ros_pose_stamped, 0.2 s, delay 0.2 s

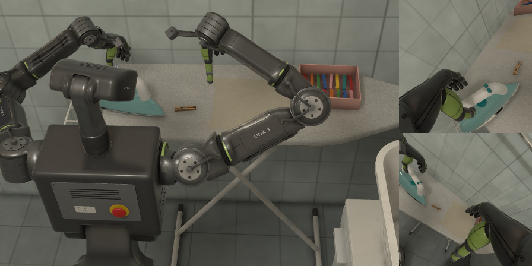R 345 -251 1230, 0 0 -100, 100 0 0, 96, tips 15 -12 123, 21 106 124, 4 106 125, -13 107 122, -28 104 102. L 553 66 1059, 0 0 -100, -91 41 0, 56, tips 15 -11 124, 21 -82 125, 4 -82 125, -12 -83 122, -28 -84 109. Camera -913 -367 2268, 69 9 -72, 8 -100 -5
right_pose: {position: {x: 0.3452, y: -0.2512, z: 1.2296}, orientation: {x: -0.708, y: -0.706, z: 0.000, w: 0.002}}
right_gripper: {position: 0.0960}
right_thumb: {thumb_x: 0.0149, thumb_y: -0.0120, thumb_z: 0.1231}
right_index: {index_x: 0.0211, index_y: 0.1056, index_z: 0.1242}
right_middle: {middle_x: 0.0039, middle_y: 0.1063, middle_z: 0.1253}
right_ring: {ring_x: -0.0126, ring_y: 0.1067, ring_z: 0.1216}
right_little: {little_x: -0.0282, little_y: 0.1043, little_z: 0.1022}
left_pose: {position: {x: 0.5526, y: 0.0661, z: 1.0594}, orientation: {x: 0.545, y: -0.839, z: 0.000, w: 0.002}}
left_gripper: {position: 0.0563}
left_thumb: {thumb_x: 0.0147, thumb_y: -0.0109, thumb_z: 0.1243}
left_index: {index_x: 0.0213, index_y: -0.0823, index_z: 0.1251}
left_middle: {middle_x: 0.0038, middle_y: -0.0821, middle_z: 0.1253}
left_ring: {ring_x: -0.0120, ring_y: -0.0826, ring_z: 0.1218}
left_little: {little_x: -0.0277, little_y: -0.0845, little_z: 0.1088}

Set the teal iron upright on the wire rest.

right_pose: {position: {x: 0.3452, y: -0.2508, z: 1.2297}, orientation: {x: -0.708, y: -0.706, z: 0.000, w: 0.001}}
left_pose: {position: {x: 0.5521, y: 0.0664, z: 1.0472}, orientation: {x: 0.546, y: -0.838, z: 0.000, w: 0.002}}
left_thumb: {thumb_x: 0.0148, thumb_y: -0.0110, thumb_z: 0.1243}
left_index: {index_x: 0.0213, index_y: -0.0824, index_z: 0.1251}
left_middle: {middle_x: 0.0038, middle_y: -0.0823, middle_z: 0.1253}
left_ring: {ring_x: -0.0120, ring_y: -0.0828, ring_z: 0.1218}
left_little: {little_x: -0.0278, little_y: -0.0846, little_z: 0.1088}
